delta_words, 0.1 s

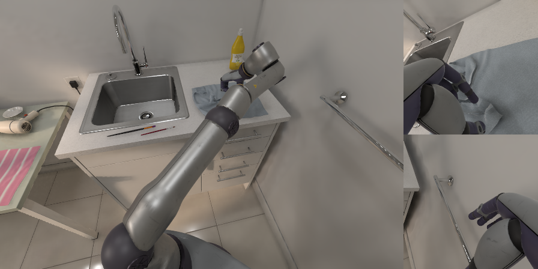R 409 217 192, 0 100 0, 62 0 78, 106, tips 16 -12 136, 28 115 137, 6 116 138, -18 116 134. L 135 472 663, 1 100 -1, 74 -1 -67, 11, tips 17 -27 137, 24 -73 138, 6 -36 98, -11 -30 87. Head 27 49. Camera 1442, 0 75 66, 100 0 0

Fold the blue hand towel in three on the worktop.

R right 0 L down 3 away 2 tipaway 2 ccw 3 tipright 2 close 11t501492498i499507498m500500499r500500499 E499500
